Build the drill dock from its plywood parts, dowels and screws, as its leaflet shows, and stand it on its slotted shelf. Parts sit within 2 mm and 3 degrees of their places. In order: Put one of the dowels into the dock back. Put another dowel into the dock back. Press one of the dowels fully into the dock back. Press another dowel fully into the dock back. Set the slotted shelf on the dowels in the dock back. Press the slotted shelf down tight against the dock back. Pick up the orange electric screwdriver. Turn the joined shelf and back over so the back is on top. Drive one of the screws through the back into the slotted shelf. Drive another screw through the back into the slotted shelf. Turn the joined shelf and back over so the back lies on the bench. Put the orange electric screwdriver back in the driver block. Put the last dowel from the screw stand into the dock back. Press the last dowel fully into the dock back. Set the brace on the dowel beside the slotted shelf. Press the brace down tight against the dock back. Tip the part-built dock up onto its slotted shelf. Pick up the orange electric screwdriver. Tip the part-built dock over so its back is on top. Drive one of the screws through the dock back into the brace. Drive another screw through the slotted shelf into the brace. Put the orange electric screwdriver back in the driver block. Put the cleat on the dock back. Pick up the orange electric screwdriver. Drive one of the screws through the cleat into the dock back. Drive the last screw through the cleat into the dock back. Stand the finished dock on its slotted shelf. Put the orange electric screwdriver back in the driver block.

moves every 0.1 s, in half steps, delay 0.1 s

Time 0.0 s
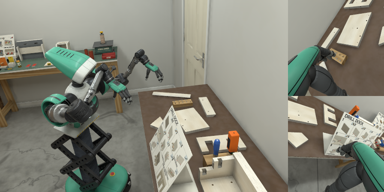C528 R451667564499600501590501457096t515488623i521606624m504606625r487607622l472604602e407641494 L503681655500600500410500543096t515512623i521394624m504394625r487393622l472396602e436696698

hold
R498494500 L498494500
R498480500e492478502 L498480500e501488496
R496464501500500498500e484458503 L498464500500500498500e501472494
R496450501e480446504 L496450501e499458496
R496446501e483448506 L496446501e502450500
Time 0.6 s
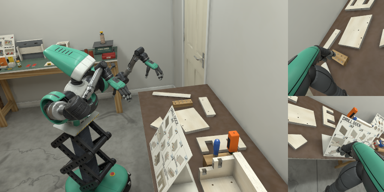C528 R450661564500600501590500457096t515488623i521606624m504606625r487607622l472604602e406636495 L502675655500600500410501543096t515512623i521394624m504394625r487393622l472396602e437692697

R500452500e485450505 L500450500e500452500
R502460500e486454503 L502458500e498456498
R502460500e486456503 L502460500e496458499
R500458498e486456503 L500460500e496458499
R500462498e488458503 L500462500e496460499
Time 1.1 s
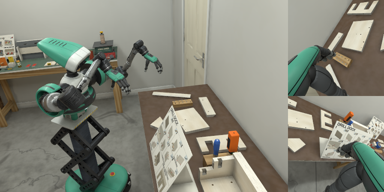C528 R450648564500600501590500457096t515488623i521606624m504606625r487607622l472604602e401623496 L502663655500600500410500543096t515512623i521394624m504394625r487393622l472396602e437679697

R502462498e488458503 L500460500e498458498
R502468500e490460502 L502468500e497464497
R502482500500500502500e494470499 L502484500500500502500e495478495
R502496500 Le497492495
hold
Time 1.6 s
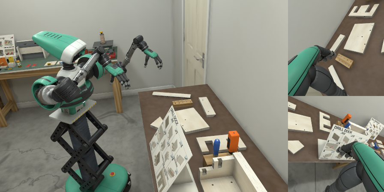C528 R450641564499600501590501457096t515488623i521606624m504606625r487607622l472604602e399612496 L502655655500600500410500543096t515512623i521394624m504394625r487393622l472396602e435670696

hold
hold
hold
R498498500 B501499501
B506498505
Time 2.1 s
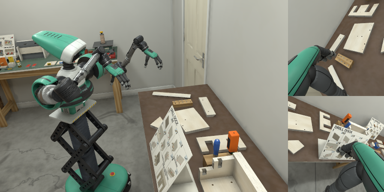C528 R451641564499600501590501457096t515488623i521606624m504606625r487607622l472604602e399612496 L502655655500600500410500543096t515512623i521394624m504394625r487393622l472396602e435670696

B514495510
L505500495 B522492515
B528490520
B534489524
B537488526
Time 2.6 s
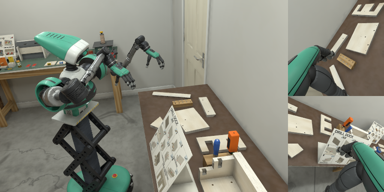C528 R460641560499600501592501462096t515488623i521606624m504606625r487607622l472604602e410612491 L507655654500600500408500538096t515512623i521394624m504394625r487393622l472396602e437670692

B538487527
B538487528
B537487527
B534488524
B529490520
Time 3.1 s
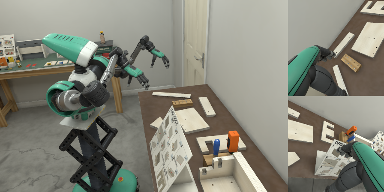C528 R479641555499600501596501471096t515488623i521606624m504606625r487607622l472604602e436612482 L516655654500600500404500529096t515512623i521394624m504394625r487393622l472396602e443670685

B523493516
B515495511
B507497505
hold
hold
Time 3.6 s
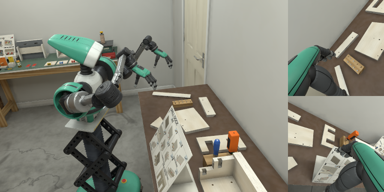C528 R488641554499600501597501476096t515488623i521606624m504606625r487607622l472604602e449612478 L521655654499600500403499525096t515512623i521394624m504394625r487393622l472396602e446670681

hold
hold
hold
hold
hold
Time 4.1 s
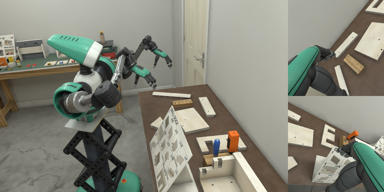C528 R487641554499600501597501475096t515488623i521606624m504606625r487607622l472604602e449612477 L520655654500600500403500525096t515512623i521394624m504394625r487393622l472396602e446670681

hold
Li499500500m500504500
Li498500500m500524497r500516501l500505502
Li496500500m501550480r500543492l502529507
Li495500500m502554456r502561465l506557491
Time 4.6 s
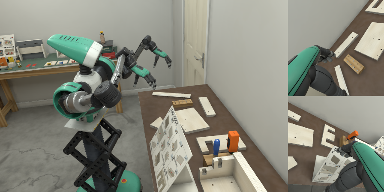C528 R487641554499600501597501475096t515488623i521606624m504606625r487607622l472604602e449612477 L520655654500600500403500525094t515512623i520394624m504411624r487404623l472400604e446670681

Lm502533457r503546448l507557463
Lm501511475l504531455
Lm500502493l501507469
Lm500501495l500500490
L500500500t500499501i500502501r500500496l501500495
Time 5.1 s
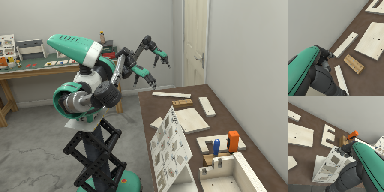C528 R487641554499600501597501475096t515488623i521606624m504606625r487607622l472604602e449612478 L520655654500600500403500525071t515512623i515396624m506456578r490460570l478461563e446670681

L504510498500494500500t500493501i500507501e492500504
L510524496500486500500t500488502i500512501l500499498e482498510
L516540492500476500500t500486501i500512500e480506506
L520554490500468500500i500511500e484516498
L522562488500464500500i500511500
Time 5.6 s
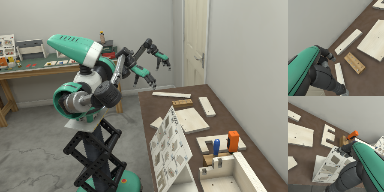C528 R487641554499600501597501475096t515488623i521606624m504606625r487607622l472604602e449612478 L523662653500600500401500512050t515498626i515410626m506456574r490460567l479461560e444670682

L524566488500462500500t500496499i500511500
L526566487500462500500t500491500i500511500
L526566488500462498500t500489500i500512500
L524566488502462498500t500491500i500512500
L524566488502462500500t500491500i500506500
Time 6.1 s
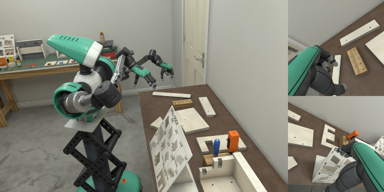C528 R487641554499600501597501475096t515488623i521606624m504606625r487607622l472604602e449612478 L529680649499600500403499476030t515487625i515428626m506457574r490460567l479461560e442674680

L524566488500462500500t500490500i500506500
L526566488500460498500t500489500
L526566488500460498500t500498499i500504499
L524566488500462500500t500491498i501511497m500500499r500500498l500500499
L524566490500464500500t500496500i499500500m500500501r500500499l501500500
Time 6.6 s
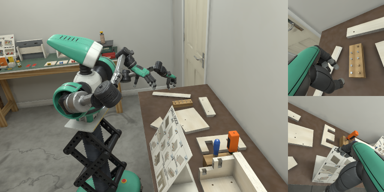C528 R487641554499600501597501475096t515488623i521606624m504606625r487607622l472604602e449612478 L536698646499600500418499443014t515476624i516437625m506457574r490460566l479461560e447678676

L524568490500464500500i499497501m500500501
L518570490502470500500t500499500i500498500
L512568494502480500500t500499500i500498500
L506558496500490498500
L502544498
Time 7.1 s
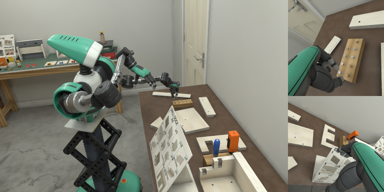C528 R487641554499600501597501475096t515488623i521606624m504606625r487607622l472604602e449612478 L541717644499600500435499424008t515470624i516438625m506456575r490460566l479461559e452686666

L500524500
L500508502
hold
hold
L500510498
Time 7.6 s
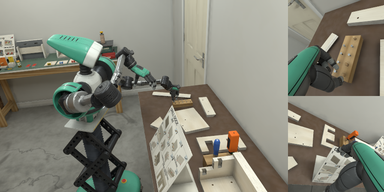C528 R487641554499600501597501475096t515488623i521606624m504606625r487607622l472604602e449612478 L541721644500600500436500423009t515470624i515437625m506456575r490460566l479461559e451687665

L500522498
L498524498
L498520498502500500500
L500512498
hold
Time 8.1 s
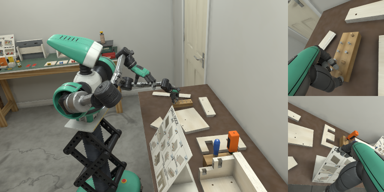C528 R487641554499600501597501475096t515488623i521606624m504606625r487607622l472604602e449612477 L541727643499600501436500423009t515470624i515437625m506456575r490460566l479461559e450689664

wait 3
Lt500497500i500502500
Lt499495500i500504500
Li500504500
Lt500496500i500504500
Lt500496500i500504500
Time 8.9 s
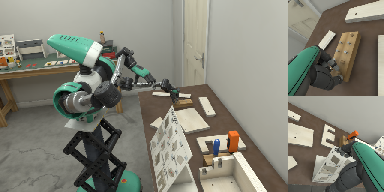C528 R487641554499600501597501475096t515488623i521606624m504606625r487607622l472604602e449612478 L541727643500600501436501423002t515466624i516440625m506457575r490460566l479461559e450689664

Lt500496500i500504500
Lt500496500i501505500
Lt500498499i500503499m500500499
Lt501495498i501505498m500500497r500499498l500500498
Lr500500497
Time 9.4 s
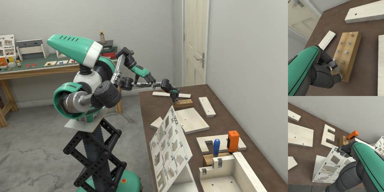C528 R487641554499600501597501475096t515488623i521606624m504606625r487607622l472604602e449612478 L541727643500600501436501423000t515463625i516444626m506456574r490460566l479461559e450689664

Lt501493498i501506498m500500497l500500497
Lm500500497r500500497
Lm500500497l500500498
R500500496 L500496500
R498504478e484494480 L500482500m500500498r500499498l500499498
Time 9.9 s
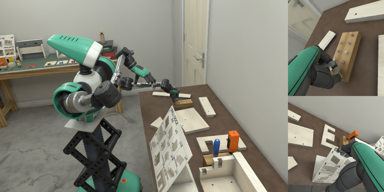C528 R487641554499600501597501475096t515488623i521606624m504606625r487607622l472604602e449612478 L541727643500600501436500423000t515463624i516444625m506456569r490460561l479461556e450689664

R497508456500502498500e465488459 L500464500
R497512428498502496500e455504439 L498448494500502500500
R494518410498502496500e447522427 L498444484500508500500
R494522398498502496500 L497460462500520500500e510488506
R494520394498502496500 L495480444500530500500
